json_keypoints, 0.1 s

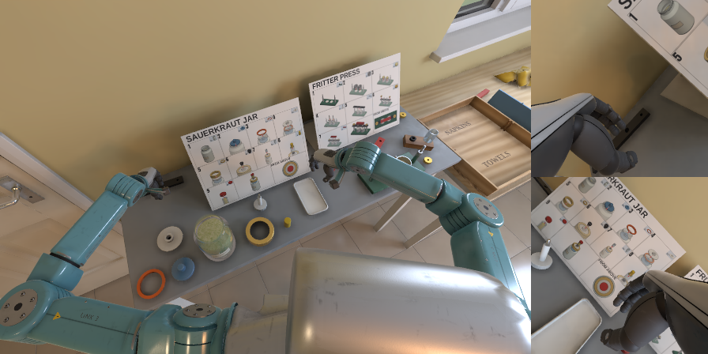R 554 -25 142, 3 1 -100, 81 59 3, 40, tips 15 19 124, 21 74 126, 4 74 125. L 480 516 128, 3 1 -100, -95 -32 -3, 38, tips 15 -21 124, 21 -74 125, 4 -74 125. Base. Camera 81 110 846, 54 6 -84, 5 -100 -4
{"right": {"points": [550.9, -25.7, 262.3, 529.9, -42.1, 141.5, 578.3, -7.1, 143.1], "thumb": [14.8, 19.3, 124.2], "index": [21.4, 74.0, 125.6], "middle": [3.7, 74.1, 125.4]}, "left": {"points": [476.8, 515.1, 248.4, 452.6, 506.8, 127.7, 507.3, 525.3, 129.3], "thumb": [14.7, -21.1, 123.7], "index": [21.1, -73.8, 125.3], "middle": [4.2, -73.9, 125.1]}, "base": [0.0, 0.0, 0.000]}

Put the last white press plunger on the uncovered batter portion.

{"right": {"points": [537.7, 26.6, 257.3, 516.3, 8.9, 136.8, 563.6, 45.8, 137.9], "thumb": [14.6, 19.4, 124.2], "middle": [3.7, 74.2, 125.4]}, "left": {"points": [500.6, 551.9, 220.4, 476.7, 542.7, 99.4, 532.5, 564.4, 101.6], "thumb": [14.7, -19.7, 123.8], "index": [21.0, -74.7, 125.1], "middle": [4.2, -74.3, 125.2]}, "base": [0.0, 0.1, 0.000]}
